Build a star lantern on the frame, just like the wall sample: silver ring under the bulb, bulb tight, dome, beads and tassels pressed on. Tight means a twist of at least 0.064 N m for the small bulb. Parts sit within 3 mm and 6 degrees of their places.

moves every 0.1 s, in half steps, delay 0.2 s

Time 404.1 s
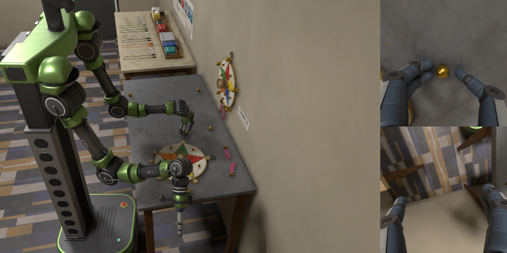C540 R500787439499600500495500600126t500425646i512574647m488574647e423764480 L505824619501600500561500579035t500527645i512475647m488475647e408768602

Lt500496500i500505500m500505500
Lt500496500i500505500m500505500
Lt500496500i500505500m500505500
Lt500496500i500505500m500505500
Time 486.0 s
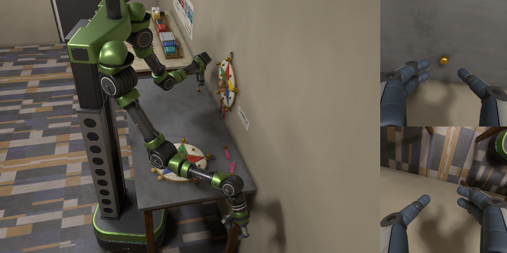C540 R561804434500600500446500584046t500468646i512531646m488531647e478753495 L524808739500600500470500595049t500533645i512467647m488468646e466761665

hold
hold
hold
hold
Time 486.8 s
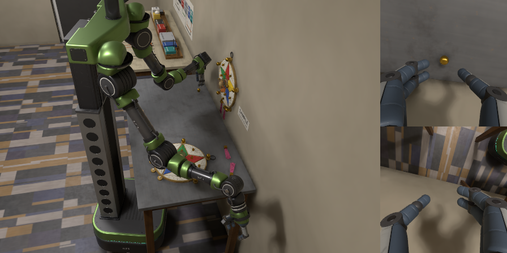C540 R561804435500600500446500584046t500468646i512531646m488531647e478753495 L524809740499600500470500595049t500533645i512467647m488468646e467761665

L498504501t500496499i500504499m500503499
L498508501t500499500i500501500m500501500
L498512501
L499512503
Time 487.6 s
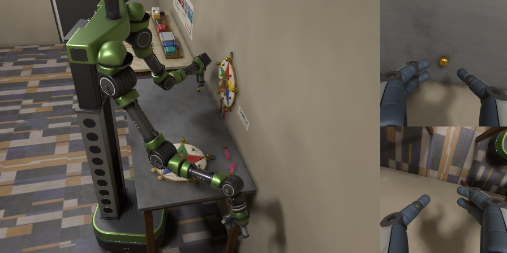C540 R561804435500600500446500584046t500468646i512531646m488531647e478753495 L525812740500600500470500595046t500532645i512469647m488469646e467761665

L497512499
L497514499
L497514499
L498514501
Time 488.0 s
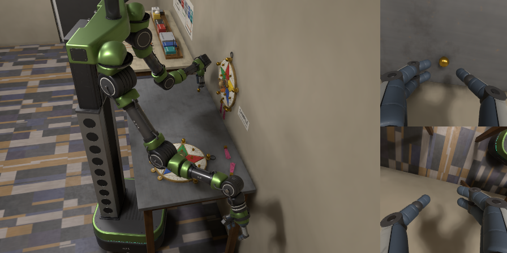C540 R561804435500600500446500584046t500468646i512531646m488531647e478753495 L525814740500600500470500595044t500531645i512470647m488470646e467761665

L498512501
L498512501
L497514499t500499500i500501500m500501500
L497514499t500495499i500504499m500504499
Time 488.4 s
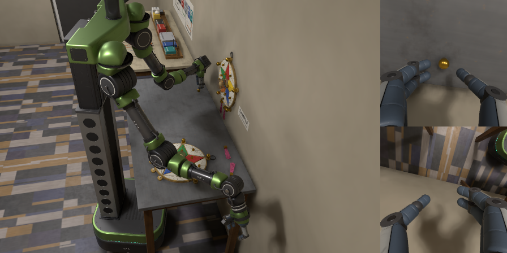C540 R561804435500600500446500584046t500468646i512531646m488531647e478753495 L525816740500600500470500595044t500531645i512470647m488470646e467761665

L497514499t500499500i500501500m500501500
L498512501
L498512501
L498512501
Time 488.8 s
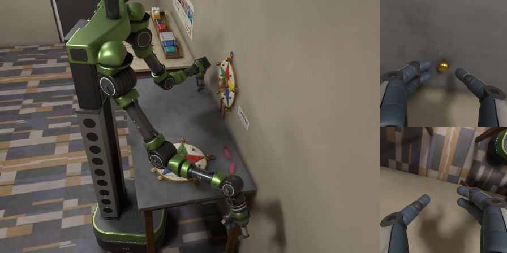C540 R561804435500600500446500584046t500468646i512531646m488531647e478753495 L525819740500600500470500595040t500529645i512472646m488472646e467761665

L499512498
L499512498
L499512498
L497512499
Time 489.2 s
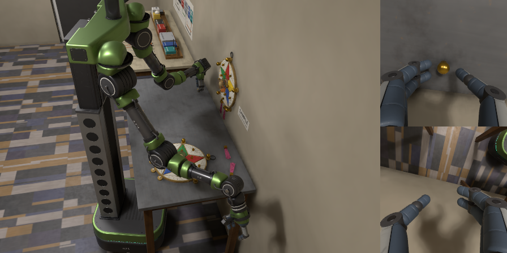C540 R561804435500600500446500584046t500468646i512531646m488531647e478753495 L525821741500600500470500595041t500530645i512471647m488471646e467761665

L498510501
L498506501
hold
hold
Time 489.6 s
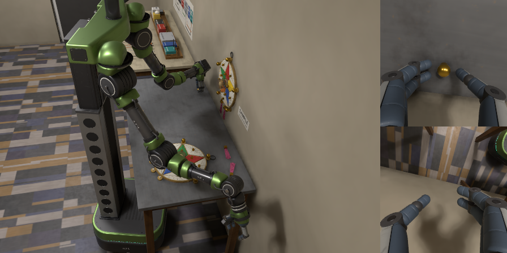C540 R561804435500600500446500584046t500468646i512531646m488531647e478753495 L525824741500600500470500595041t500530645i512471647m488471646e467761665

hold
L497500499t500499500i500501500
L498502501t500496499i500503499m500503499
Lt500497500i500503500m500503500
Lt500496500i500505500m500504500
Lt500496501m500504501
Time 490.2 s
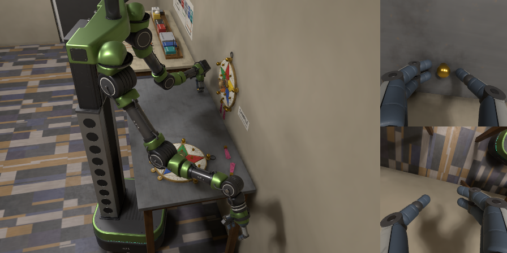C540 R561804435500600500446500584046t500468646i512531646m488531647e478753495 L525824741500600500470500595038t500528645i512473646m488472646e467761666

L497498499t500496500i500505500
Lt500496500i500505500m500504500
Lt500495500i500505500m500505500
Lt500495500i500505500m500505500
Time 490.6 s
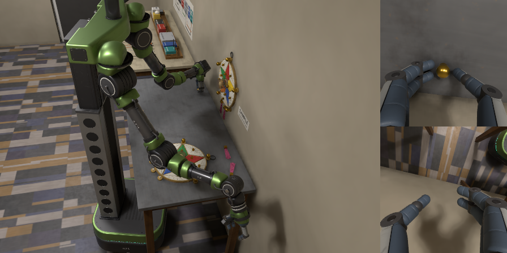C540 R561804435500600500446500584046t500468646i512531646m488531647e478753495 L525824741500600500470500595030t500524645i512477646m488476647e467761666

Lt500495500i500505500m500505500
Lt500495500i500505500m500505500
Lt500495500i500505500m500505500
Lt500501500i500499500m500505500
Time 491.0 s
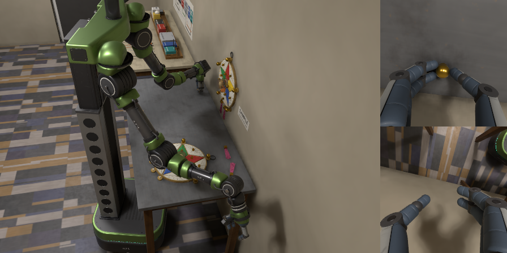C540 R561804435500600500446500584046t500468646i512531646m488531647e478753495 L525824741500600500470500595019t500518645i512483647m488482647e467761666

Lt500497499i500503499m500502499
Lt500491496i500507497m500505497
Lt500486494i500510496m500508496
Lt500489496i500508497m500507497
